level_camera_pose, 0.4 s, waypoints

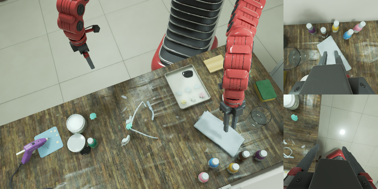R -307 875 601, 0 100 0, -43 0 90, 80. L 280 913 277, 9 90 -42, -93 -7 -35, 24. Camera 1021, -7 90 43, 100 7 0
R423719400500600500457500590080 L570728319509590458407493465024

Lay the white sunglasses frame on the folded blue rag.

L542729327512587452404498473024
